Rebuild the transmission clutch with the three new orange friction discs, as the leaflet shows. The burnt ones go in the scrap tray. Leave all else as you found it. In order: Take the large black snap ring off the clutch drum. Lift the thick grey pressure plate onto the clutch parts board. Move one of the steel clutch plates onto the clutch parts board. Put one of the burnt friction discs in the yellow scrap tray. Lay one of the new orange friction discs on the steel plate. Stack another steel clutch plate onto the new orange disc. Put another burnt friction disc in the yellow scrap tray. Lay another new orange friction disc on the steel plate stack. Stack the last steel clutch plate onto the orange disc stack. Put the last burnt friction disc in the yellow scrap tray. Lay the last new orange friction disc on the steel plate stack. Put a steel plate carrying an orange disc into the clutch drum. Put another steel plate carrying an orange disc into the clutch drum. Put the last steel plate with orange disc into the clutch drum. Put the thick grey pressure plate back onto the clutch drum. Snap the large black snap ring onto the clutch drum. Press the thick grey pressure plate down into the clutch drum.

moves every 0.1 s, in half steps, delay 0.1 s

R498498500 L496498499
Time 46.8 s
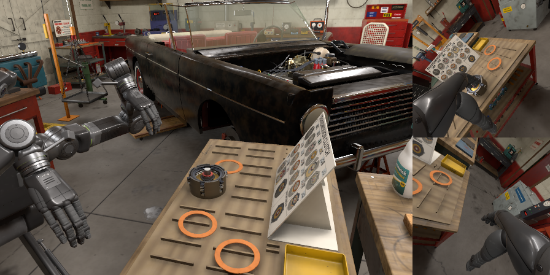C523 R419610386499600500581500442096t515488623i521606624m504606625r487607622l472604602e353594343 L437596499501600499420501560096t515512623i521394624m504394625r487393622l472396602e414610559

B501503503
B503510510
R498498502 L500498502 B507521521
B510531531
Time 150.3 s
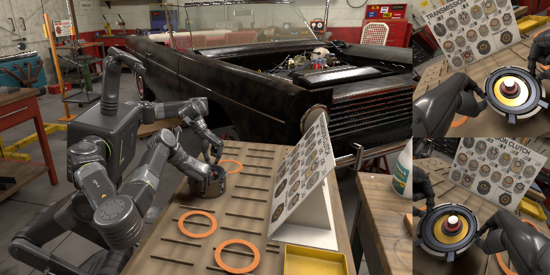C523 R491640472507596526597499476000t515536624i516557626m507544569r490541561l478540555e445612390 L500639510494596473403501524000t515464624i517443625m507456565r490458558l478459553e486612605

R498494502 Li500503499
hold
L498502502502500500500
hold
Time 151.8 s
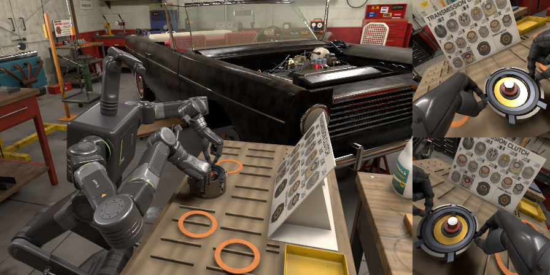C523 R491639472507596526597499476000t515538624i516556625m507544568r490541560l479540555e445611390 L500638509494596473403501525000t515460623i517447624m507456565r490458558l478459553e486611605

hold
Rt500501500i500499500l501500500 L500502502t500501500i500499500m500500502r500500501l501501501
Rt500499500i500501500l500500499 L498504500t500506501i499494501m500502504r500500503l500501502
Rt500499500i500501500 Lt500509502i499490502m500501507r500501504l500502505
R498500502t500498500i500502500 Lt499510502i498489502m500500504r500503504l500500504
Rt500497500i500503500 Lt500512502i498487502m500500503r500502504l500500503
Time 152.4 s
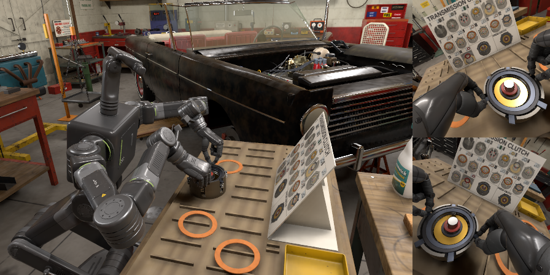C523 R491639472507596526597499476000t515537624i516557625m507544568r490541561l478540555e445611390 L500638509494596473403501524000t515460622i517447623m507457569r490458561l479460555e486611605

Rt500496500i499504500 L498502500t499514503i498487503m500500502r500501503l500500502
Rt500496500i499504500 Lt500507501m500500502
Rt500498500 Lt499500500i500501500m500500502r500499502l500501501
Rm500500502r500500502l500500502 Lt500497499m500499502
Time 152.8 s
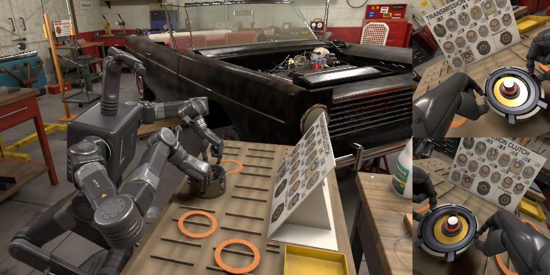C523 R491639472507596526597499476004t515533624i516560625m507544568r490541561l478540554e445611390 L500639509494596473403501525012t515472625i515434626m507457572r490461565l478460559e486611605

Rt501499500i500501500r501499503
Ri500501500m500500502 Li500502500
Rm499500502r500500502l500500502
Rm499500502r500500502l501499503
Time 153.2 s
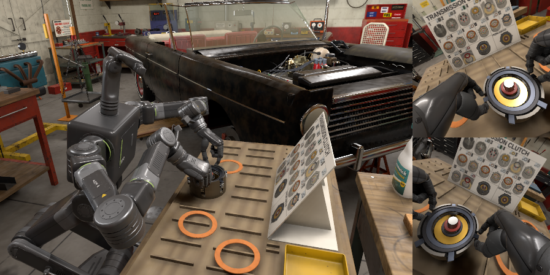C523 R491639472507596526597499476007t515531624i515563625m507544570r490540564l478540556e445611390 L500638509494596473403501525009t515470624i515436626m507456575r490460566l478461559e486611605

Rm500500502
Rm500500502
Rm500500502r500500501
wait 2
L500500502
R500500502
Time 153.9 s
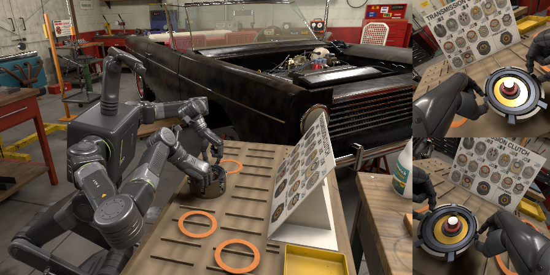C523 R491639472507596526597499476007t515531624i515563625m506544574r490540566l479539559e445611390 L500638509494596473403501525008t515470624i515437626m507456575r490460566l478461559e486611605

R500502502 L498504502
R500506502 L498506502
R498508502 L498508502
R498506502 L498506500
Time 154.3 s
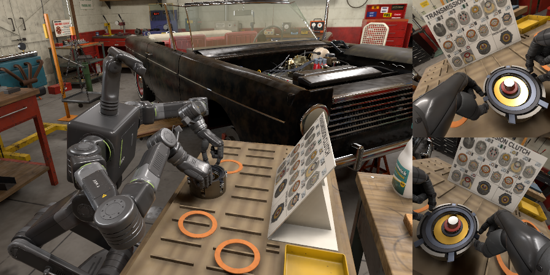C523 R491640472507596526597499476007t515531624i515563625m506544574r490540566l479539559e445612390 L500640509494596473403501524008t515470624i515437626m507456575r490460566l478461559e486612605

R498504500 L498504500
L498502500
hold
hold
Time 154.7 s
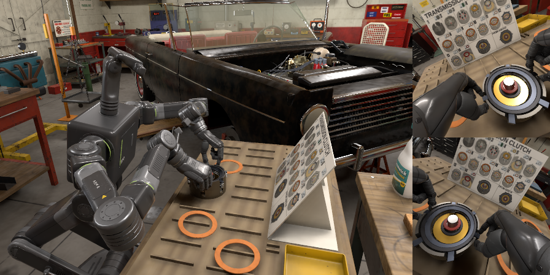C523 R491641472507596526597499476007t515531624i515563625m506544574r490540566l479539559e445612390 L500641509494596473403501525008t515470624i515437626m507456575r490460566l478461559e486613605

hold
Rt499503500i500496500 Lt500497501i501506500
hold
Ri500496500 Lt500496500i501506500
Rt500503500i500496500 Lt500498499i500504499
Lt501495498i501507497m500500498r500500498l501499499
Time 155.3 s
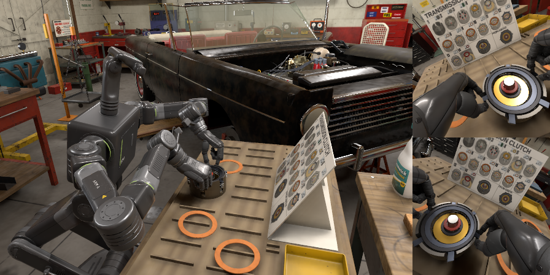C523 R491641472507596526597499476003t515534624i516559625m506544574r490540566l479539559e445612390 L500641509494596473403501524004t515467625i516440626m507456575r490460566l478461559e486613605

R498498502t500503500i500500501 Lt500495499i501507498m500500497r500500497l501499498
Rt501503499i501496498r500500499 Lm500500497l501500497
Rt501505499i501493498m500500497r500500497l500500498 Lm500500497r500500497l500500498
Rt501503499i501495498 Lm500500497l500500498
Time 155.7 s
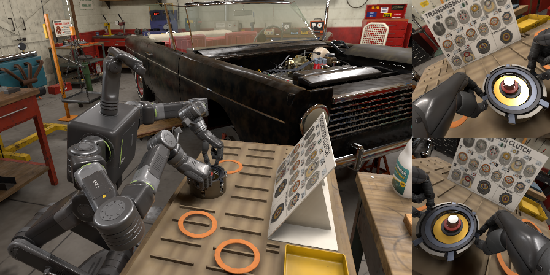C523 R491641472507596526597499476000t515536624i516558626m506544574r490540566l479539559e445612390 L500641509494596473403501524000t515464624i516444625m507456572r490460564l479460558e486613605

Rm500500497r500500497l500500497 Lt501497499i501504499r499499498l500499499
Ri500496499m500500497r500500497 Lt501494498i501505498m500501497l500499499
Rt500505499i500495499m500500497l501501498 Li501506498r500499498l500499499
Rt500506499m500500497r499501498l501501498 Lt501493498i501506498m500500497l501500498
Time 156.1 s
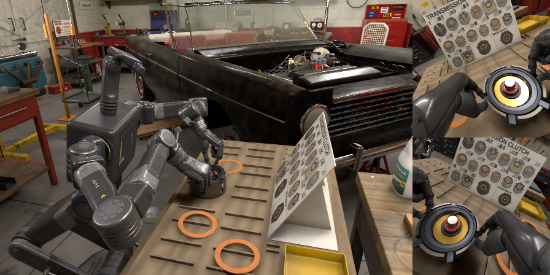C523 R491640472508596526597499476001t515535624i516556625m506545571r491540562l478539556e445612389 L501640509495596473403501524000t515465624i516444625m507456569r490459561l478460555e486612605

Rt500507498i501494498m500500497r499501498 Li501507498r500499498l501500498
Rt500501500i500501500m500498505r500500505l500499504 Lm499500497
Rt501505499i501496499m500498504r500500505 Lr499499498l500499499
Rt501507498i501493498m500499500r500501501l501500501 Li501505498
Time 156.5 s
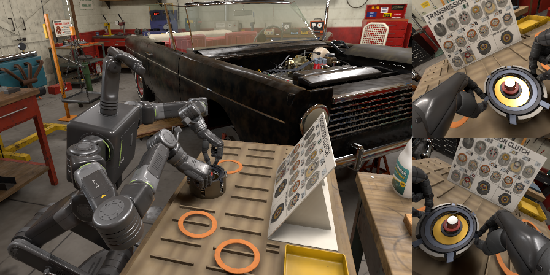C523 R491640472508596526597499476000t515535624i516556625m507545570r490540561l478540556e445612389 L501640510494596473403501524000t514464623i517446625m507455567r490458559l478460553e486612605

Rr500500497l501501497 Li500505498r500500499
Rr500500497 Li500504499l501500499
Rm500500497r500500497l501501498 Lm500500498
Rr500500497l500501498
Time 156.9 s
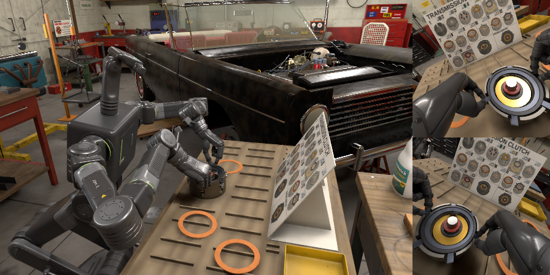C523 R492640472508596526597499476001t515534624i516555625m507545571r490540562l478540556e445612389 L501640510495596473403501524000t513460622i517447625m507455566r490458558l477459553e485612606

Rl500501498
Rt501508498m499500497r499501498l500500498
Ri501492497 Lt501505502i499493501m499502508r500502508l502502507
R497506503t501507498i501496498m499499499r500500501l501499501 L494502490t500508502i498488501
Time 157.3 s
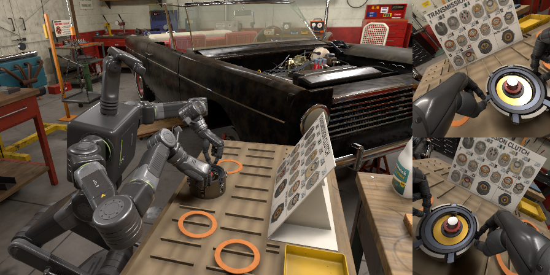C523 R492640472508596526597499476004t515533624i516557626m507545569r490541559l477541553e445612389 L501640511495596473403501524000t514462623i517448625m507455565r490458558l477459552e485612606

R497504503t501500500i499503500m500498504r500499505l501499504 L494500488t500507501m500501508
Rt500497500i499506500m500499504r500499506l501499505 L496496491l501500502
R498498502t500495501i499508501m500499504r500500506l501499505 L498492498m500500501
R498496502500500500500i499505500m500499503 Lr500500501
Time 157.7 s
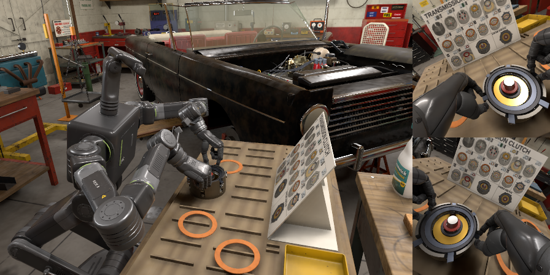C523 R491641472507596526597500476003t515533624i516559625m506544572r490540563l478540557e445612390 L500641509494596473403501525007t515469624i515437626m507457574r490460565l479461559e486612605

Rt500499500i500502500m500499501
Rm500500501
hold
hold
hold
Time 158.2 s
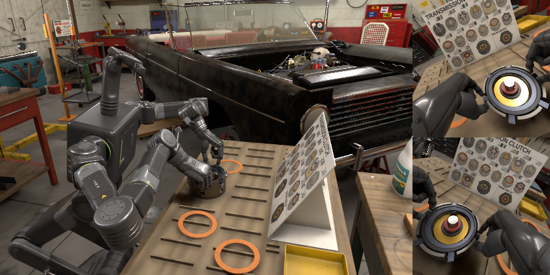C523 R491641472507596526597500476008t515530624i515563626m506544575r490540566l479539560e445612390 L500640509494596473403501525008t515470624i515436626m507457574r490460566l479461559e486612605

R500498502
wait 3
R498496500 L498498500
L497500497
R498496502
hold
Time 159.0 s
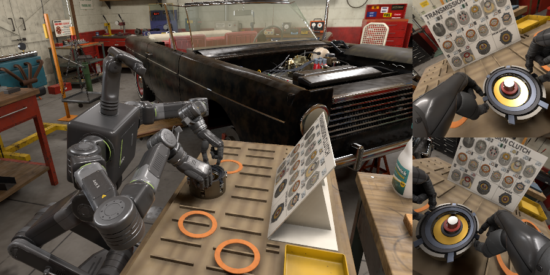C523 R491640472507596526597500476008t515530624i515563626m506544575r490540566l479539560e445612390 L500640509494596473403501525008t515470624i515436626m507457574r490460566l479461559e486612605

R498498502
hold
Lt501500500i500501500
Rt500505500i500495500 Lt501495500i501506500
hold
Ri501494500 Lt500495500i501507500
Ri500496500 Lt501495500
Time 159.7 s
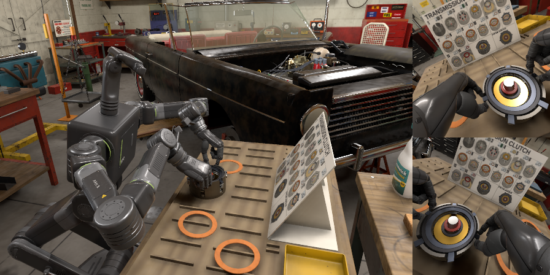C523 R491640472507596526597500476004t515533624i515560626m506544575r490540566l479539560e445612390 L500640509494596473403501524004t515467625i515439626m507457574r490460566l479461559e486612605

Rt501504499i501495499m500500499r500500499l500500499 Lt501495499i501508498r500500499
Rt501506499i501494498m500500497r500500497l500500498 Lt501490497i502512496m500500497r500500497l500500498
Rl501500497
Rm500500497r500500497 Lm500500497r500500497l501500497
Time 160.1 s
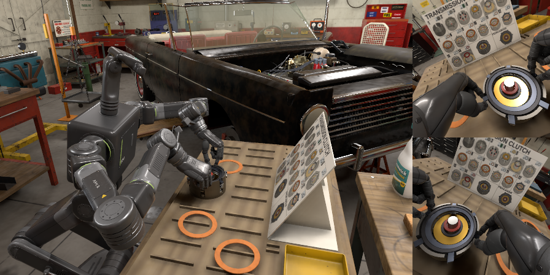C523 R491640472507596526597500476001t515535624i516557626m507544574r490540565l478539559e445612390 L500640509494596473403501524000t514464624i516443626m507456574r490460565l479461559e486612605

Rt500504499i500496499m500500497r500500497l501501498 Lt501493498i501508497m500500497r500500497
Rt500503499i500497499m500500497r500501498 Lm500500497l501499497
Rl500501499 Lm500500497r500500497
Rt501505499m500499498 Lm500500497r499500497l500500498
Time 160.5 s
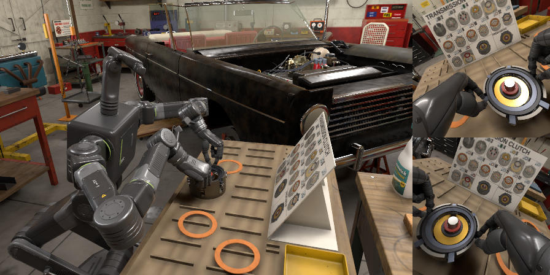C523 R491640472507596526597499476000t515535625i516556625m507544570r491541561l479540556e445612390 L500639509494596473403501524000t512462624i516445625m507456570r491460561l479461556e486612605

Rl500500499 Li501507498m500500497l500500498
Rt501505499i501496499r500500499 Lm500500497r500499498l500500498
Rt501506498i501495499m500500499l500500499 Lm500500497r500499498l500499498
R498498500t501505499i501496499 Li501506498
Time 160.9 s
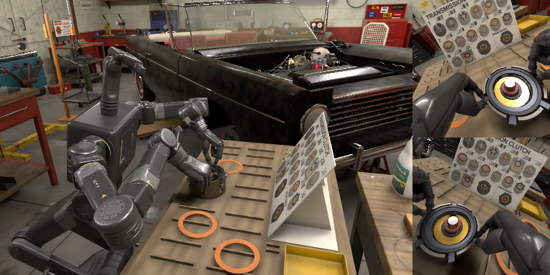C523 R491640472507596526597500476000t515537624i516555625m507544568r490541561l479540555e445612390 L501640509494596473403501524000t512459623i516447625m507456566r490460558l479460553e486612605

R497500495t500501500i500499500 L497500503t503499500i501503499m500500501r500500501l500500501
R496500491t500499500i500501500m500500501r500500501l500500501 L498500510t503503501i500498500m500500504l500501503
R497500487t499498500 L499498514t502506501i499495500m500502506r500500505l500501507
R497498487i500501500 L501496515i499494500m499501508r500501506
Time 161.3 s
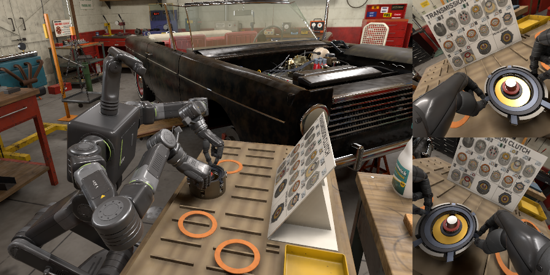C523 R491640471507596526597500476000t516536625i516555625m507544568r490541560l479540555e444612389 L501640510494596473403501524000t514460623i517447625m507456566r490459558l479460553e485612606

Rt500499500i500502500m500500502r500500502l500500501 L502496511500498500500i499496501m499500506r500501506l500500504
Ri499502500m500500504r500499503l500499502 Lm500500502r500500504
Rm500500504r500499503l500499503 Lm500499501
Rm500500503r500499503
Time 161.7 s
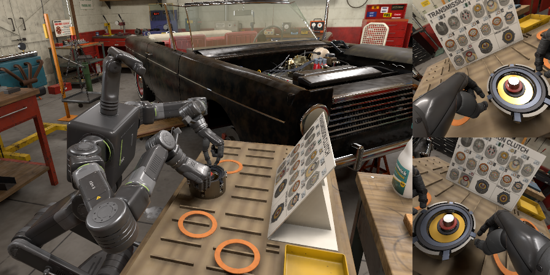C523 R491640469507596526597500476001t515535624i516557625m507544570r490541563l479540556e442612387 L501640512494596473403501524001t515465624i516441626m506457574r490460565l479461559e485612608

Ri500501500l500500502
Rt500505500i501495500m500500501 Lt500496501i501506500
R499498504i501495500 L496498499
Rt500505500i501495500 L497500497t500495500i501507499
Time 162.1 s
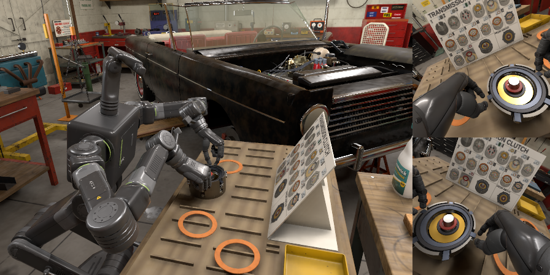C523 R491640469507596526597500476000t515536625i516557626m507543573r490540566l479539559e442612388 L501640512494596473403501524000t515464624i516442626m506456574r490460566l479461559e485612607

Rt500505500i500496500 Lt500495499
Rt500504499i500496499 Lt501494498i501506498m500500499r500500499l500500499
Rt501505498i501494498m500500498r500501498l500500498 Lt501492497i501508497m500500497r500500497l500500497
Rt500505498i501494498m500500497r500500497 Lm500500497l501500497
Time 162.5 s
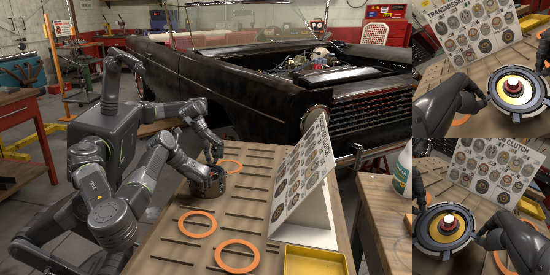C523 R491640470507596526597500476000t515541625i516553626m507544574r490540566l479539559e442612388 L501640511494596473403501524000t515460624i517448626m506456574r490460566l479461559e485612607

Rm500500497l500500497 Lm500500497r500500497
R499498504m500500497r500500497 Lm500500497r500500497l500499498
Rt501505499l500501498 Lm500500497r500500497l500500498
R501498506m500500498r499501498 L498498498m500500497r500500497l500500498
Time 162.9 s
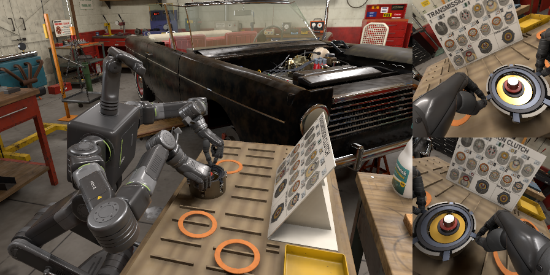C523 R491640470507596526597500476000t515541624i516552626m507544570r490540562l479539556e442612388 L501640511494596473403501524000t515459624i517449625m506456570r490460562l479461556e485612607

R501498506 L497498495m500500497r500499497l500499498
R500498508 L495498495m500500497
R500498510 L495498493t501494498m500499498l500499499
R499500512 Lr499499499
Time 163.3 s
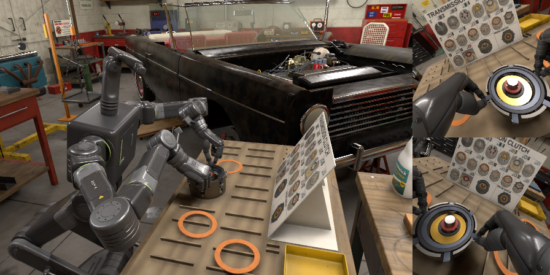C523 R491640470507596526597500476000t514542624i517552625m507544568r490541561l478540555e443612389 L501640511494596473403501523000t515458624i517449625m506456566r490459558l479459553e485612606

Rt502505498i501495498m500500499l500500499 L497502493
Ri501495498r500501499
Rt503506498i501494498m500501498r500501498l500501499
Rt503507498m500501498l500501498
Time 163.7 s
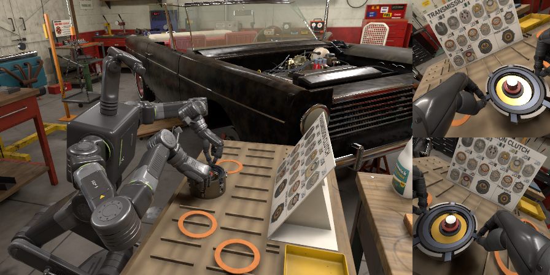C523 R491640471507596526597500476000t513542624i517550625m507544568r490541560l478540554e444612389 L501640511494596473403501523000t513459623i517452624m506455565r490458557l479459553e485612606

Rr500501498
Rm500500499
Rm500500499 Lm500500499
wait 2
R498498508
R498496508 L495498495
R501494506 L495496495
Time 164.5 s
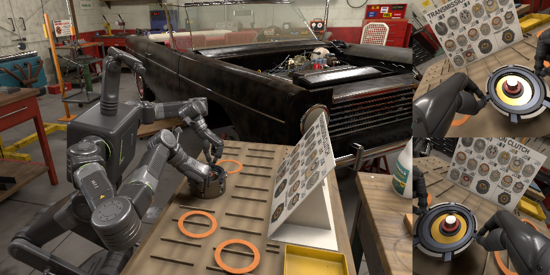C523 R491640471507596526597500476000t513543624i517550625m507545565r490543558l478541552e444612389 L501640511494596473403501523000t513459623i517452624m506455564r490458557l479459553e485612606

R501492506 L495492495
R501492506 L497492495l500500499
R499490506 L497490495
hold
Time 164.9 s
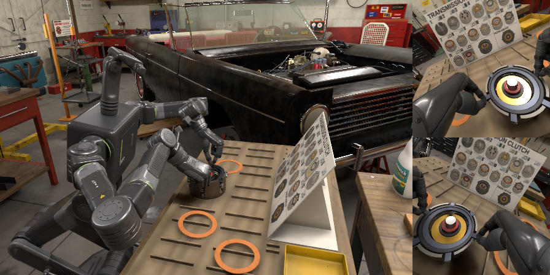C523 R491640471507596526597500476000t512543624i517549625m507545565r490543558l478541552e444612389 L501639511494596474403500523000t513459623i517452624m506455564r489458557l479459552e485612606

hold
L497494495
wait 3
R499494506
L497494495
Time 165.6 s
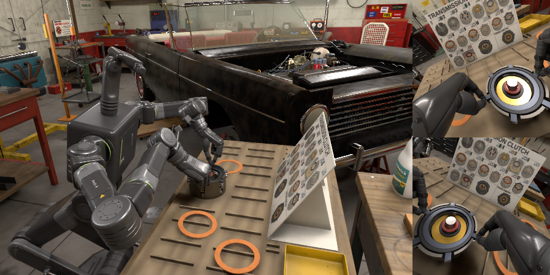C523 R491639471507596526597500476000t512543624i517549625m507545565r490543558l478541552e444611389 L501639511494596474403500523000t513459623i517452624m506455564r489458557l478459552e485611606

R499490506 L497490495
R499486506 L497484495
R499480506 L497478495
R499478506 L497476495
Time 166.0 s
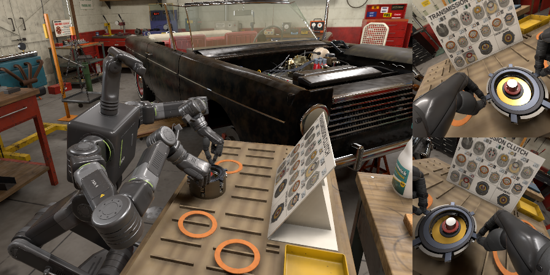C523 R491638471507596526597500476000t512543624i517550625m507545565r490543558l478541552e444611389 L501637511494596474403500523000t513459623i517451624m506455564r489458557l478459552e486611606

R499476506 L497476497
R501476506 L497474497
R501476506 L497476497
R501478506 L497478495
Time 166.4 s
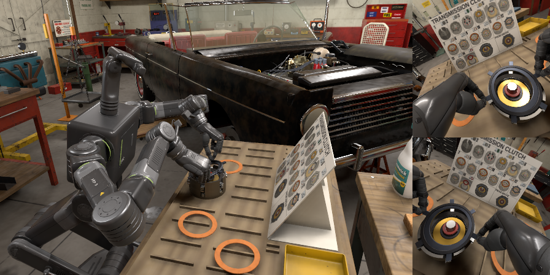C523 R491634471507596526597500476000t512543624i517549625m507545565r490543558l478541552e445609389 L501633511494596473403500523000t513459623i517451624m506455564r489458557l478459552e486609605

R499482504 L497482495
R499486504 L499484496
Rt503506498
L498496502
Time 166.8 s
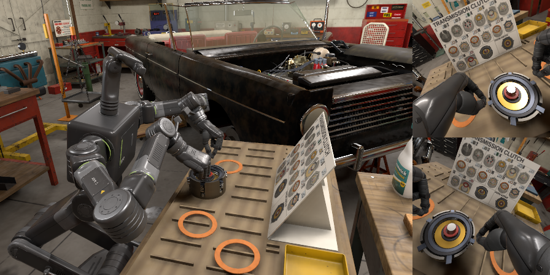C523 R491631471507596526597500476000t513543624i517550625m507545565r490543558l478541552e446607390 L501630510494596473403501524000t513459623i517452624m506455564r489458557l478459552e486607604

hold
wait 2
R500498502500496500500t503502499i501498499 L495498503500498500500t502498500i500501500m500500501l500500501
R502498500502492500500t502487502i499514502m500499504r500498503l500500502 L493498503498494500500t502513502i499485503m500501505r501501503l501501503
R507498497504486499500t503473502i498529502m499500506r500499503l501498505 L489498504496488499500t501529501i498473502m500500506r501502507l501502504
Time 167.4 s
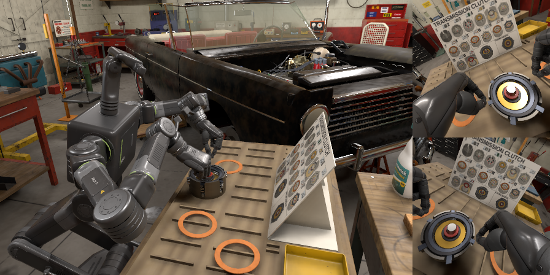C523 R492631471506596527598500478000t513542624i517550625m507545565r490543558l478541552e446607390 L500630510494596473403501523000t513459624i517450625m506455565r489458558l478459552e486607604

R511500496507482497500t501467501i498530501m499500506r500498507l500499505 L485500505494480501500t501532500i498465500m500500506r500501504l500501505
R515500495509476498500t500476499i499523499m500501504r500500503l500499503 L478502507491474502500m500499504r500500505l500501505
R517502496510472500500m500500502r500499504l500499503 L476502507489472502500m500500502r500500503
R519502496510470500500m500499503 L476504505490472500500m500501503l500500502
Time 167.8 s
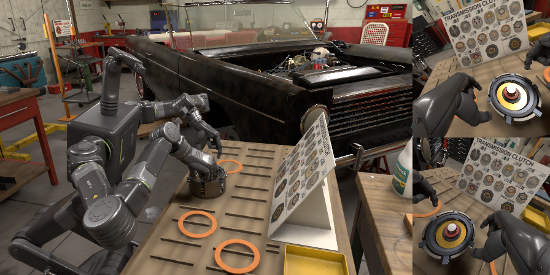C523 R494631471503595532600500492040t515509625i515583626m506545572r490541564l478540558e441610387 L497631511498594467400501508041t515491624i515415626m506455572r490460564l479461559e487607604

R520506501510470500500i500502499 L476504505492470500500
R522508501509470498500 L475508502492470500500e510484476
R522510503508470500500 L476510499492470498500e510468474
R518512504508472500500 L478514497494472499500e511464472
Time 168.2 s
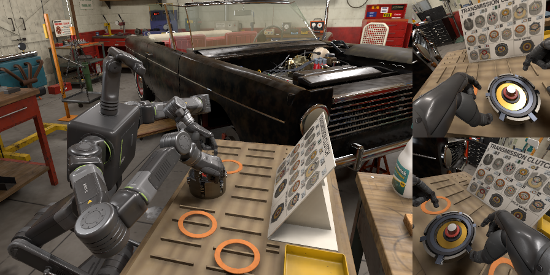C523 R498633471495593538599500514043t515507624i515587625m506543574r490540566l479539560e437613385 L493632511506592461401501487043t515493624i515413625m506457574r490460566l479461560e488607600

R515518506506476499500 L480518497494476499500e509468471
R509528504504484501500 L486528499496484499500e504476482
R503532505 L492532498e502482492
R497528503 L498526502
